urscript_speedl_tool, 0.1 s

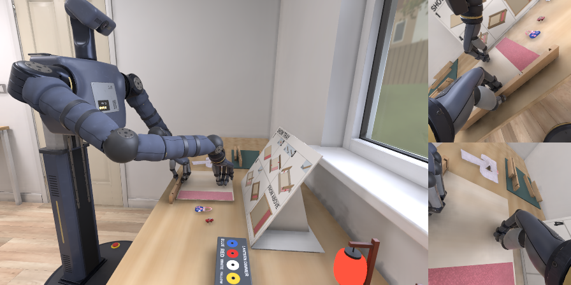R 29 384 853, 0 100 1, 40 -1 92, 0, tips 14 46 122, 21 50 125, 6 49 125, -12 51 122, -28 87 110. L -141 384 876, 4 100 -4, -98 5 20, 6, tips 15 -36 124, 20 -57 125, 4 -56 125, -13 -54 122, -27 -52 109. Base. Camera 408, 0 24 97, 100 -2 0

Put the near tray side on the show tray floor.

speedl(in_tool([0.000, 0.000, 0.000, 0.00, 0.00, 0.00]), a=5) # right
rq_move(254) # right
set_thumb([0.000, 0.000, 0.000]) # right
set_index([0.000, 0.000, 0.000]) # right
set_middle([0.000, 0.000, 0.000]) # right
set_ring([0.000, 0.000, 0.000]) # right
set_little([0.000, 0.000, 0.000]) # right
speedl(in_tool([-0.005, -0.008, 0.000, 0.02, 0.00, -0.04]), a=5) # left
rq_move(255) # left
set_thumb([0.000, 0.000, 0.000]) # left
set_index([0.000, 0.000, 0.000]) # left
set_middle([0.000, 0.000, 0.000]) # left
set_ring([0.000, 0.000, 0.000]) # left
set_little([0.000, 0.000, 0.000]) # left
set_base([0.000, 0.000, 0.00])
